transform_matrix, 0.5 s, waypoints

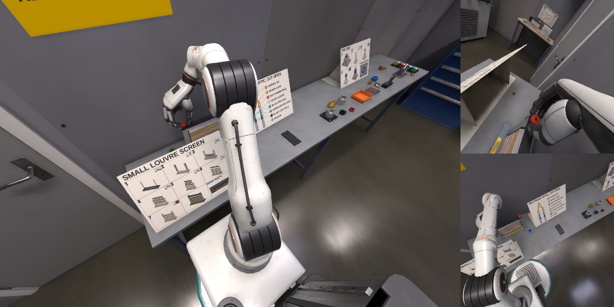R 638 -38 234, -1 0 -100, 9 100 0, 18, tips 21 47 177, 34 85 178, 9 88 178, -14 60 79, -31 59 72. Base. Head -34 52. Camera 5 114 778, 51 -34 -79, -56 -83 0
matrix: -0.996 0.094 -0.007 0.638 0.094 0.996 -0.002 -0.038 0.007 -0.003 -1.000 0.234; gripper: 0.018; thumb: 0.021 0.047 0.177; index: 0.034 0.085 0.178; middle: 0.009 0.088 0.178; ring: -0.014 0.060 0.079; little: -0.031 0.059 0.072
base: 0.000 0.000 0.000
head: -0.592 0.907

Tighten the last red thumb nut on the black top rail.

matrix: -0.826 0.564 -0.004 0.638 0.564 0.826 -0.002 -0.037 0.002 -0.004 -1.000 0.234; gripper: 0.003; thumb: 0.023 0.064 0.172; index: 0.032 0.076 0.175; middle: 0.008 0.077 0.174; ring: -0.015 0.061 0.079
